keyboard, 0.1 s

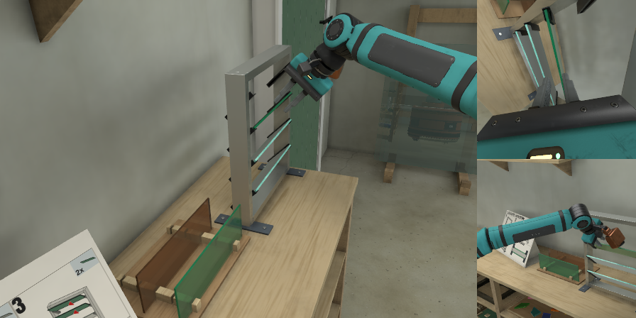R 102 322 951, -60 75 27, -69 -66 31, 24. Camera 638, -2 45 89, 100 4 0

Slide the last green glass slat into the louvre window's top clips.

> a6 f2 s22 k1 l2
